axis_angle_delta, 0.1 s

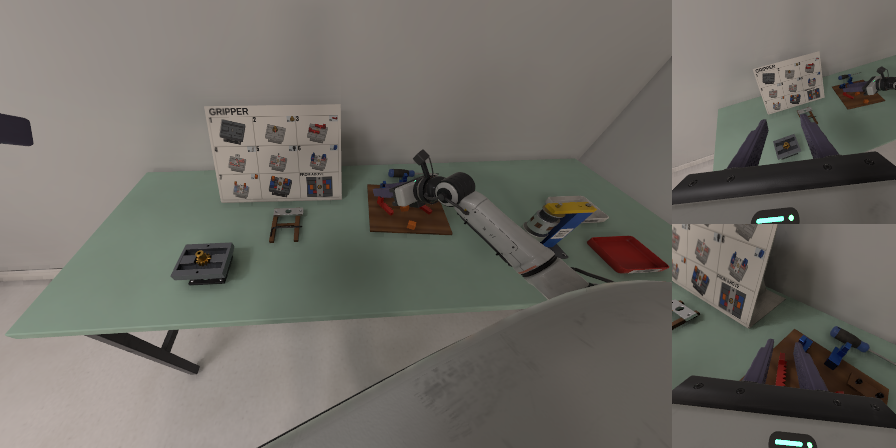R 606 -391 71, 81 11 -57, 13 -99 0, 38. L 455 190 439, 69 -43 -59, -53 -85 0, 60. Base. Head -23 48. Camera 143 -31 529, 62 -26 -74, -39 -92 0

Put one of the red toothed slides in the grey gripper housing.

right position: 0.0 0.0 0.0; rotation: -0.44 -0.84 -0.31 0.2; gripper: 3.5
left position: 0.0 0.0 0.0
